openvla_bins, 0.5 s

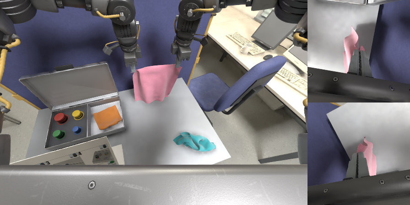R 120 -193 592, -2 46 89, 15 88 -45, 2. L -101 -164 573, -2 46 89, -15 -88 45, 2. Base. Head 0 56. Camera 670, 0 -56 -83

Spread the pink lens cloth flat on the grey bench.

121 111 160 155 119 124 0 117 117 156 155 121 125 3 128 128 128 128 128
